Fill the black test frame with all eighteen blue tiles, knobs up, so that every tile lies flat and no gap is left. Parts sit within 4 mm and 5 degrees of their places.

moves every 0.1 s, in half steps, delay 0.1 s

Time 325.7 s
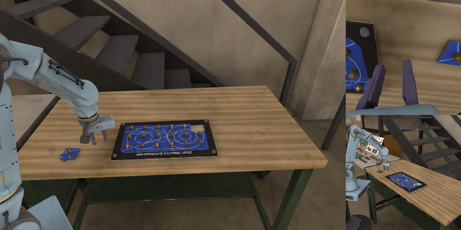C534 R418635407501600500406501465030e408530347

R387512496499502503500
R406518498
R432520498
R460516499
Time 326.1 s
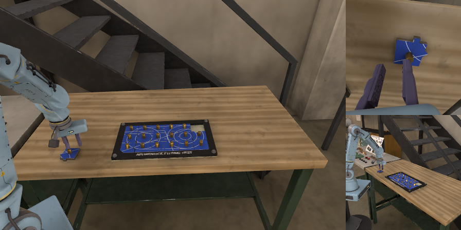C534 R399638406500600500406500465030e404530348

R480510498
R496506499
R500502500
hold
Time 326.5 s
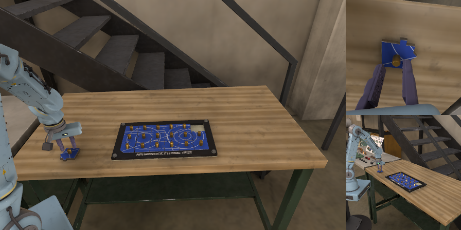C534 R395640406500600500406500465030e403530350

hold
R501506502
R502512506
R504518505
R503520503
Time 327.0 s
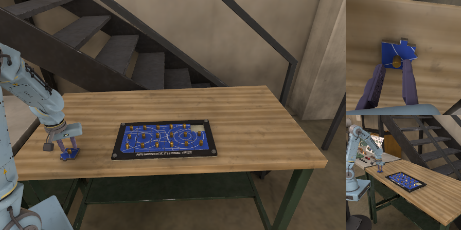C534 R395642407500600499406500465030e403531352

R504516501
R504510501502500499470
R504504501
hold
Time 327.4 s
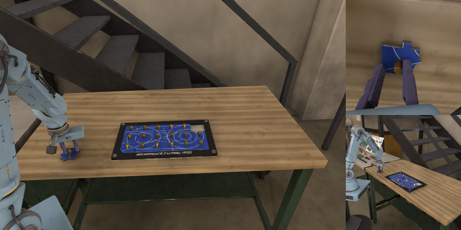C534 R396645407500600500406500465028e404532354

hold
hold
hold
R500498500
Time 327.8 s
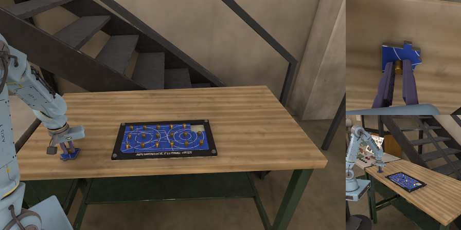C534 R396645407500600500406500465013e404532354

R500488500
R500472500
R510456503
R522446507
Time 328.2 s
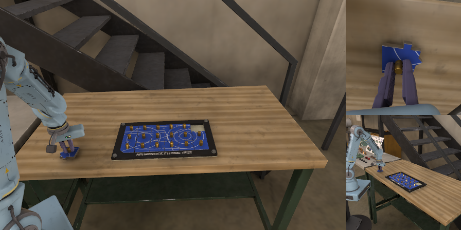C534 R396642407500600500406500465013e404531352

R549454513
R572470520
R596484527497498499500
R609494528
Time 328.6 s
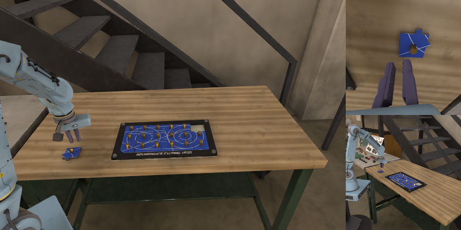C534 R406633410500600500406500465010e405530347

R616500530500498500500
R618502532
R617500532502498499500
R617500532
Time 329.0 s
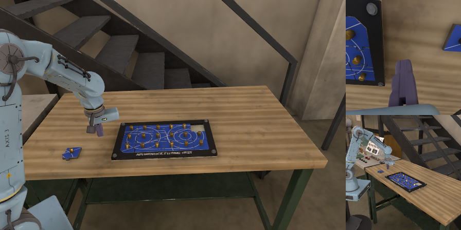C534 R435632418500600500407500464000e418534355

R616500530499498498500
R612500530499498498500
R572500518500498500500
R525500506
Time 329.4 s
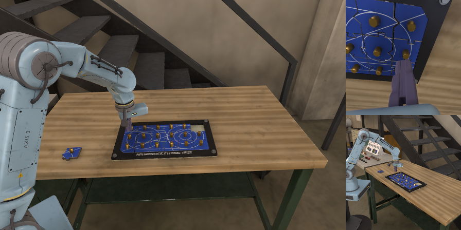C534 R459632424500600499407500462000e429540361

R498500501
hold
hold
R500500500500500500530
